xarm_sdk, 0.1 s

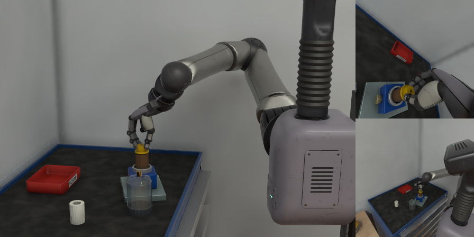R 401 -237 125, -1 0 -100, 79 -62 -1, 16, tips 14 25 104, 20 54 105, 4 54 105, -8 35 48. Base. Camera 331 1065 532, -1 -97 -25, -100 1 0
arm.set_servo_cartesian([401.2, -237.0, 124.7, -179.7, 0.4, 52.0])
arm.set_gripper_position(173)
arm.move_thumb(13.6, 24.9, 103.7)
arm.move_index(19.7, 53.9, 104.9)
arm.move_middle(4.4, 54.0, 104.7)
arm.move_ring(-8.3, 34.9, 47.8)
base.move(0.0, 0.0, 0.0)

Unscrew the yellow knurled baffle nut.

arm.set_servo_cartesian([401.2, -237.8, 124.1, -180.2, 0.1, 90.0])
arm.set_gripper_position(12)
arm.move_thumb(13.6, 49.0, 93.7)
arm.move_index(17.7, 41.9, 100.9)
arm.move_middle(4.5, 41.6, 98.5)
arm.move_ring(-8.3, 35.9, 46.8)
base.move(0.0, 0.1, 0.0)
